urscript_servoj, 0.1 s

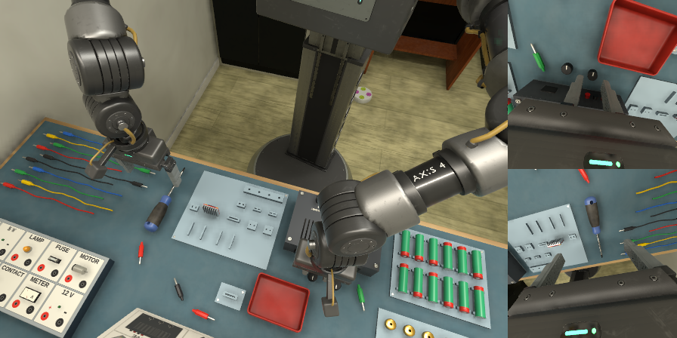R joints 103 13 -123 77 -63 19 -37, 606 -172 162, 0 0 -100, 20 -98 0, 110. L joints 91 21 -122 76 -60 8 -22, 591 237 57, 0 0 -100, 20 -98 0, 34. Torso joints 779. Base. Camera 777 200 719, -45 -28 -85, -50 86 -2
servoj([1.7979, 0.2321, -2.1462, 1.3487, -1.1038, 0.3275, -0.6440]) # right
rq_move(0) # right
servoj([1.5857, 0.3714, -2.1236, 1.3260, -1.0387, 0.1393, -0.3840]) # left
rq_move(176) # left
set_torso([0.779])
set_base([0.000, 0.000, 0.0000])

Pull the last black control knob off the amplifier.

servoj([1.6442, 0.3954, -2.1002, 1.3893, -1.0876, 0.1548, -0.3585]) # left
set_base([0.000, 0.000, -0.0002])
